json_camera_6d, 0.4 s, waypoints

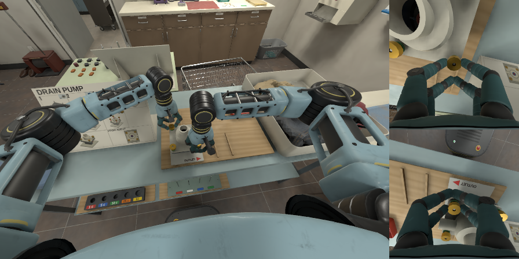R 21 70 522, 1 58 82, -93 31 -21, 0, tips 19 -8 126, 19 2 124, -19 18 131, -19 -18 130. L -110 -28 592, 1 58 81, -93 30 -21, 19, tips 19 18 130, 19 -18 130, -19 -5 126, -19 5 126. Base. Head -9 54. Camera 583, 0 -58 -82
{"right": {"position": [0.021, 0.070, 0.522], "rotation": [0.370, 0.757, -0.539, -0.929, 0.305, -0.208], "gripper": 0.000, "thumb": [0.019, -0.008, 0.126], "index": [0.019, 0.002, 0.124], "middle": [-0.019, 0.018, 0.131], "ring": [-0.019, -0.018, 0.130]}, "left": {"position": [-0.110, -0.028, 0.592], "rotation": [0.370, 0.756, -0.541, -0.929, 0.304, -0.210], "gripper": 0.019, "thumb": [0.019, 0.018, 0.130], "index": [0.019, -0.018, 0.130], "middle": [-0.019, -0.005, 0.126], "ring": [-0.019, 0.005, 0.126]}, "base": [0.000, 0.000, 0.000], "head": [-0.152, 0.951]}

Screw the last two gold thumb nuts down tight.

{"right": {"position": [0.015, 0.072, 0.521], "rotation": [0.041, 0.815, -0.578, -0.999, 0.035, -0.022], "gripper": 0.000, "thumb": [0.019, 0.003, 0.120], "index": [0.019, -0.014, 0.114], "middle": [-0.019, -0.018, 0.110], "ring": [-0.019, 0.017, 0.110]}, "left": {"position": [-0.106, -0.032, 0.592], "rotation": [0.039, 0.812, -0.582, -0.999, 0.035, -0.018], "gripper": 0.005, "thumb": [0.018, -0.008, 0.118], "index": [0.019, 0.019, 0.109], "middle": [-0.019, 0.017, 0.112], "ring": [-0.019, -0.017, 0.112]}, "base": [0.000, 0.000, 0.000], "head": [-0.152, 0.950]}
